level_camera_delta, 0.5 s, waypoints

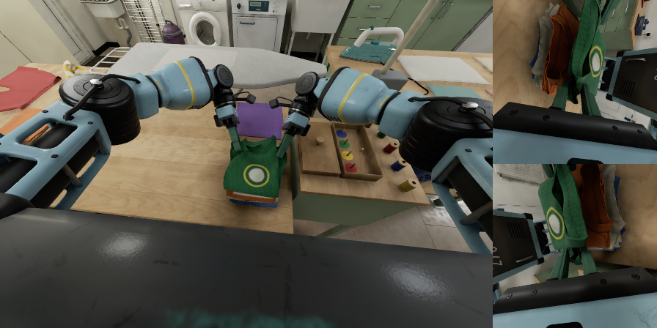R 107 421 311, -40 64 -65, 7 73 68, 22. L -28 419 337, 28 64 -72, -7 -73 -68, 24. Base. Head 6 57. Camera 1325, 0 84 54, 100 0 0

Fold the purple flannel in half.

R535488516515500499500 L467488521515500499500 B500500500
